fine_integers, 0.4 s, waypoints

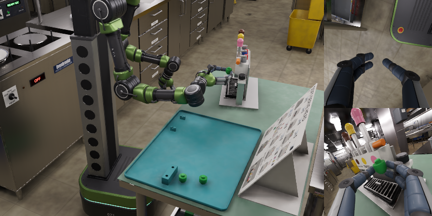R 598 -122 1057, 73 69 6, 67 -68 -29, 20, tips 0 -14 145, 12 25 147, -12 22 146. L 249 227 677, 19 1 -98, -98 -4 -19, 20, tips 0 19 145, 12 -18 147, -12 -18 147. Base. Camera 679 -1668 1772, -21 83 -51, 97 24 0
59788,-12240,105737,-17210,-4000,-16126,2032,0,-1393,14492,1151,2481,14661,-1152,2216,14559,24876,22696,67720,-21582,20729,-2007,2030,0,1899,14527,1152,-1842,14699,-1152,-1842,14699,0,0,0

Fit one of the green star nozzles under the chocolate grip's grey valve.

59769,-5168,102276,-17409,-3615,-16434,442,0,-731,14286,1151,1381,14461,-1152,2015,14526,24906,22687,67710,-21581,20732,-1993,2082,0,1922,14535,1151,-1832,14704,-1152,-1832,14704,3,12,1
